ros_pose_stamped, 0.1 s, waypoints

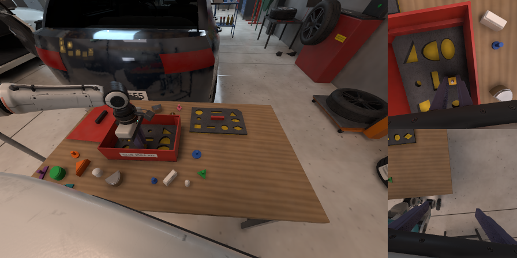R 336 -380 333, 0 0 -100, 0 -100 0, 128. L 384 329 39, 0 0 -100, -97 -25 0, 20. Base. Head 17 49. Camera 144 23 521, 62 19 -76, 30 -96 0
right_pose: {position: {x: 0.3361, y: -0.3804, z: 0.3331}, orientation: {x: 1.000, y: 0.000, z: 0.000, w: 0.000}}
right_gripper: {position: 0.1280}
left_pose: {position: {x: 0.3842, y: 0.3288, z: 0.0388}, orientation: {x: 0.792, y: -0.611, z: 0.001, w: 0.001}}
left_gripper: {position: 0.0201}
base: {forward: 0.0000, left: 0.0000, turn_left: 0.000}
head: {pan: 0.300, tilt: 0.860}

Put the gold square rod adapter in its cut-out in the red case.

left_pose: {position: {x: 0.3842, y: 0.3288, z: 0.0328}, orientation: {x: 0.797, y: -0.604, z: 0.001, w: 0.002}}
left_gripper: {position: 0.0261}
base: {forward: -0.0003, left: 0.0001, turn_left: 0.000}
head: {pan: 0.298, tilt: 0.860}
